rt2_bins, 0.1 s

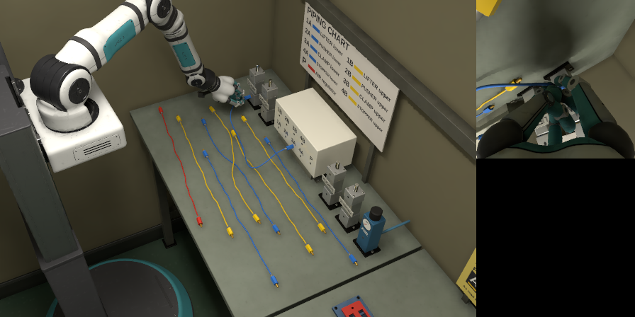R 709 235 48, 70 -5 -71, 71 -5 71, 20, tips 0 31 91, 9 -3 147, -2 -8 125, 7 -12 108, -9 -3 147. Base. Camera -77 -1137 1398, 34 60 -73, 87 -49 0

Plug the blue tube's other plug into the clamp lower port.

0 130 128 128 128 128 128 209 128 128 128 128 128 128 128 128 128 128 128 128 128 128 128 128 128 128
